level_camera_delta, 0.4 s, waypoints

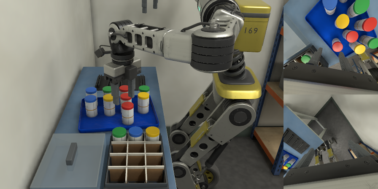R 44 266 1365, 0 100 0, 47 0 88, 110. L -53 416 732, 0 100 -1, 69 0 72, 54. Base. Camera 533, 0 48 87, 100 -1 0

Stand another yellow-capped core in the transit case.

R500500500 L444510570501500501500 B500500500
